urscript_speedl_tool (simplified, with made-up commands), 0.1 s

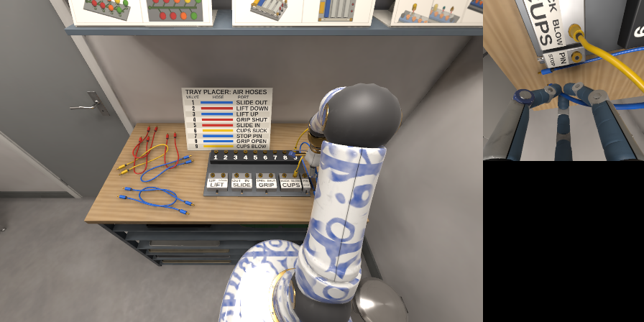R 300 626 463, 23 97 0, 63 -15 76, 5, tips 0 -12 146, 10 3 147, -8 5 147. Base. Head 0 50. Camera 733, 0 77 64, 100 0 0

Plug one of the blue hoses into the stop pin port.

speedl(in_tool([-0.004, 0.002, -0.010, 0.00, 0.00, 0.00]), a=5)
rq_move(255)
set_thumb([0.000, 0.000, 0.000])
set_index([0.000, 0.000, 0.000])
set_middle([0.000, 0.000, 0.000])
set_base([0.000, 0.000, 0.00])
set_head([0.00, 0.00])
